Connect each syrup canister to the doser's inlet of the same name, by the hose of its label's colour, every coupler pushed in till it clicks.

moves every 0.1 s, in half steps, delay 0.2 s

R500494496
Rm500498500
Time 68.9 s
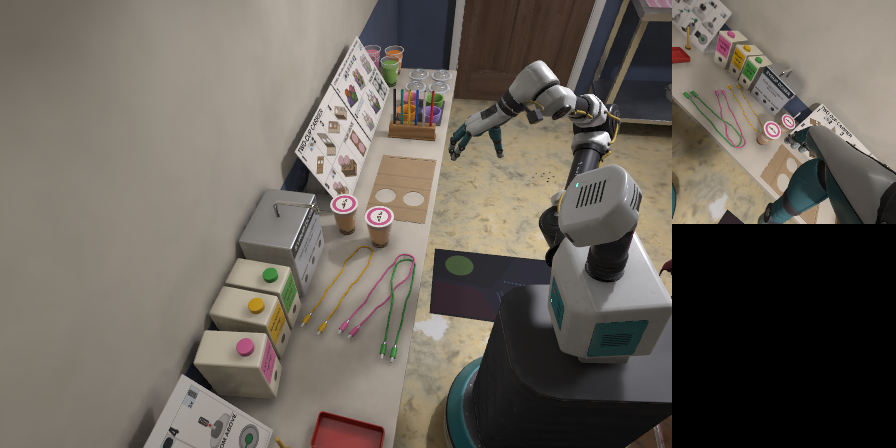C548 R572680470500600500400500507096t515488623i521606624m504606625r487607622l472604602e657679492

Ri498500500m500481499r500489501l500498501
Ri496500500m500456485r500458494l502476507
Ri495500500m502444462r502436467l506446496
Rm502458456r503448447l507438468
Ri498500500m502481468r502475456l504461454
Rl502488462
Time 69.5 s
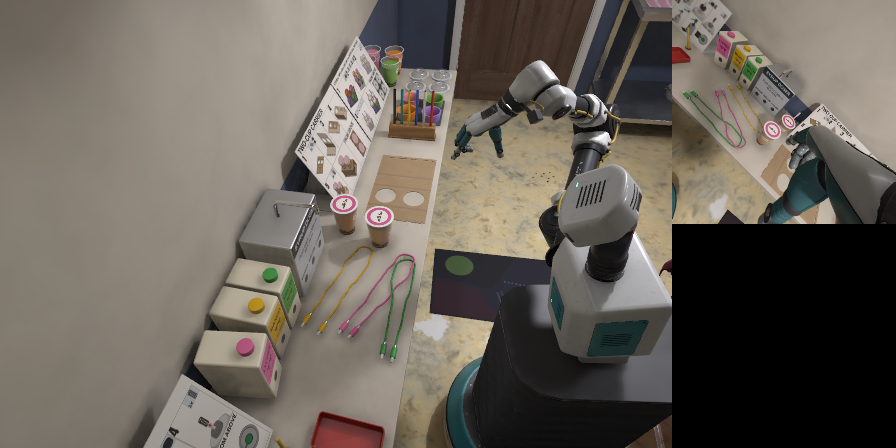C548 R572680470500600500400500507074t515488623i516605624m505548592r489543592l477551599e657679492

Rm500499493
Rm500500495r500501495l501500494
R500492496r500500498l500500498e492504507
R500484496r500500498l500500499e493498508
R502474495r500500498e496486509
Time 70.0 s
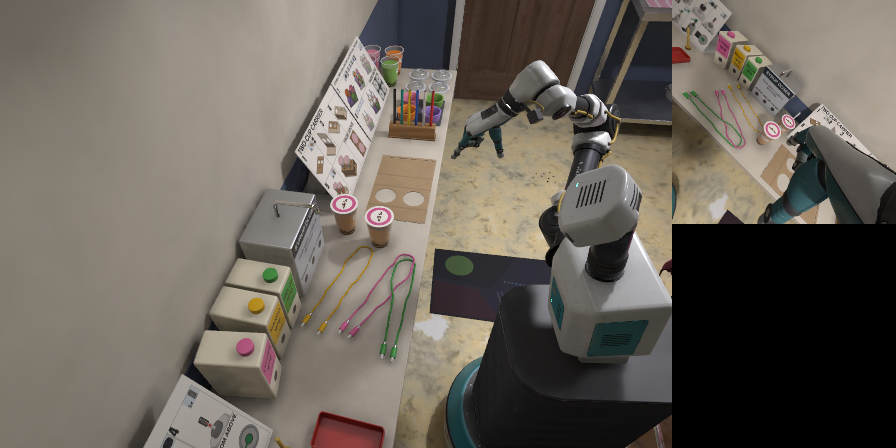C548 R572679470500600500400500507072t515488623i516605624m506544575r490540568l479539560e657679492

R502464495501500502500r500500498e496476509
R502456495e497468511
R502450495r500501499e505452502
R500442496e522430486
R499444494e520428482
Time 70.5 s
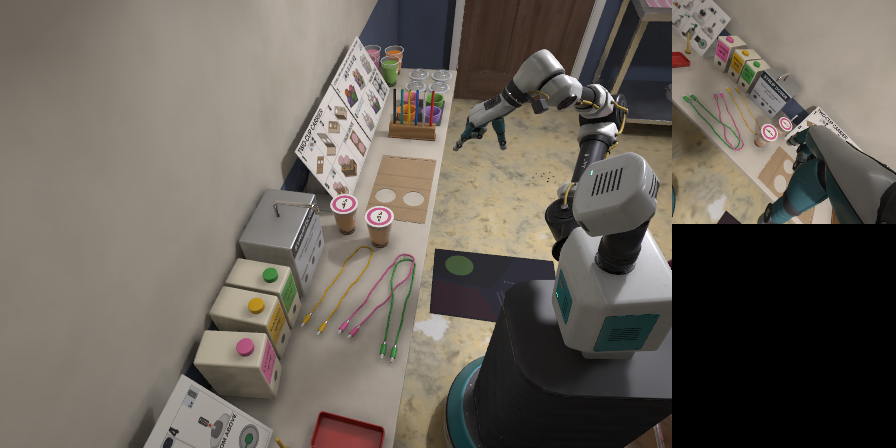C548 R573670470499600500400499507072t515488623i516605624m506544574r490540566l479539560e660669491

R499446494e511440492
R497452495e501454506
R496454497e497460511
R496456497e499458507
R495456496e500460504
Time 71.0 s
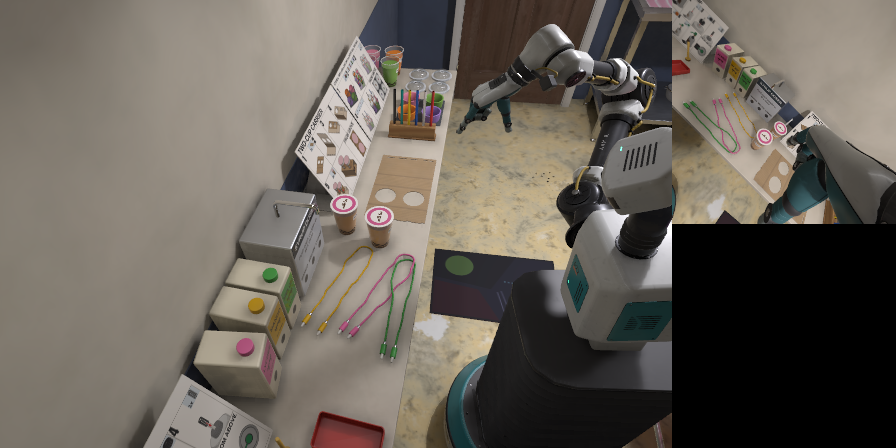C548 R573657470499600501400499507072t515488623i516605624m506544574r490540566l479539560e665650488

R497452495e502456504
R497456495e497462511
R497454495e499460507
R495456496e497462511
R496454497e498460508
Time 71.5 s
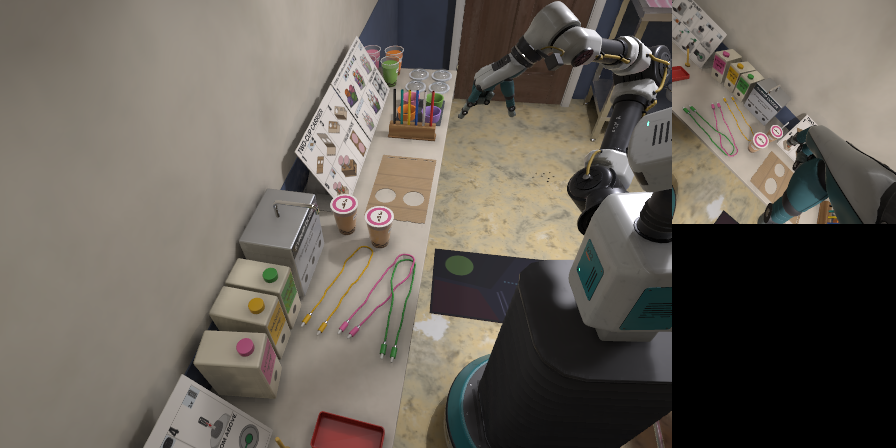C548 R573646470499600500400499507072t515488623i516605624m506544574r490540566l479539560e667636486

R495458496e496462509
R495456496e500460504
R495456496e498462508
R495456496e494464510
R495458496e494464510
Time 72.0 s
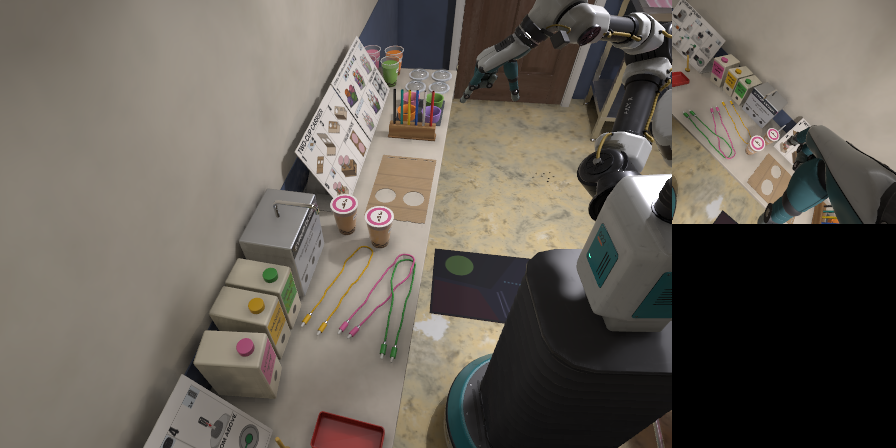C548 R573635470499600501400499507072t515488623i516605624m506544574r490540566l479539560e668623485

R495458496e495464507
R495458496e494468510
R495458496e493468513
R495458496499500498500e494466510
R495458496e494464510
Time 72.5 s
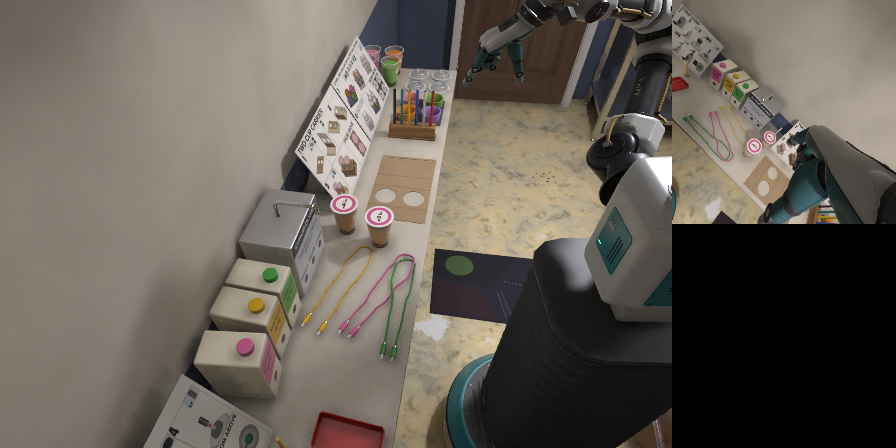C548 R573625470499600501400499507072t515488623i516605624m506544574r490540566l479539560e669611485

R495458496e493470513
R495464496e487482523
R494472497e476502536
R494480497e481506528
Re490504515
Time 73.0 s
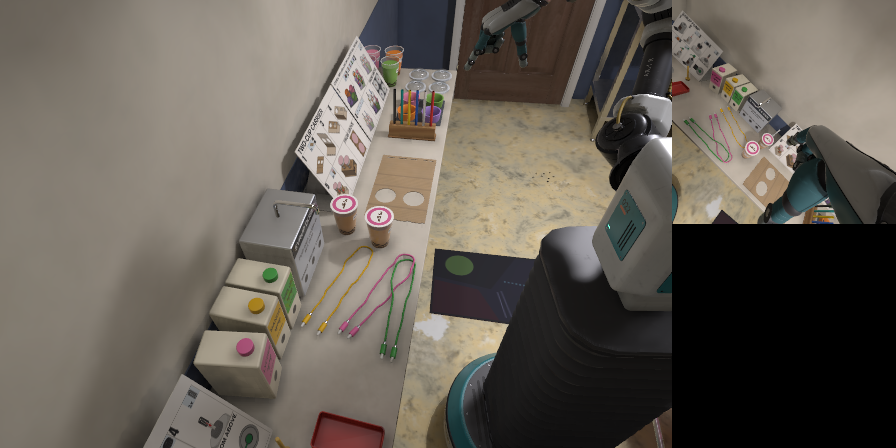C548 R573616470500600500400500507072t515488623i516605624m506544574r490540566l479539560e667603488

R497496495
hold
hold
hold
B500501501
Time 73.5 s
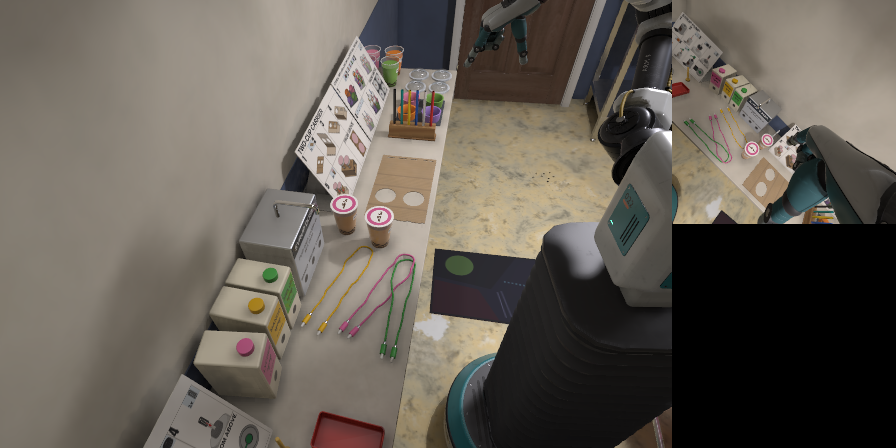C548 R573615470500600500400500507072t515488623i516605624m506544574r490540566l479539560e667602489

B504506507
B510515520
B516527534
B521537546
B525545556
